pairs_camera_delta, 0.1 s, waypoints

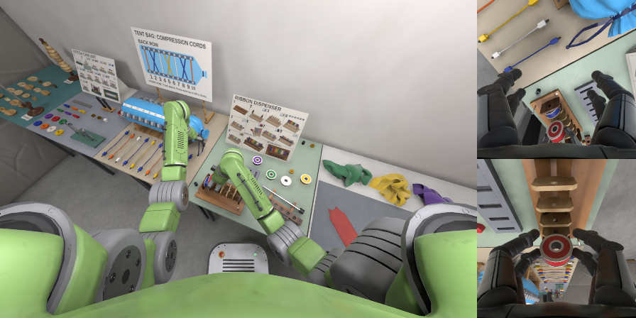R -108 105 771, -35 38 86, -39 77 -50, 51, tips 18 -34 147, 18 33 146, -18 33 146, -18 -34 147. L -243 -53 811, -5 48 88, 80 -51 33, 110, tips 18 63 147, 18 -63 147, -18 -62 147, -18 63 147. Base. Head 0 57. Camera 823, 0 -54 -84

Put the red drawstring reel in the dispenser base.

R: position x=+0 y=+15 z=+24 rotation rx=+0.3 ry=+0.1 rz=+0.4 grip=+1 thumb thumb_x=+0 thumb_y=+0 thumb_z=+0 index index_x=+0 index_y=+1 index_z=+1 middle middle_x=+0 middle_y=-11 middle_z=-3 ring ring_x=+0 ring_y=+11 ring_z=-2 | L: position x=+1 y=+0 z=+0 rotation rx=-0.3 ry=+0.2 rz=-0.8 grip=-1 index index_x=+0 index_y=+0 index_z=+0 middle middle_x=+0 middle_y=+0 middle_z=+0 ring ring_x=+0 ring_y=+0 ring_z=+0 | base forward=+0 left=+0 turn_left=+0.0 | head pan=-0.2 tilt=+0.0
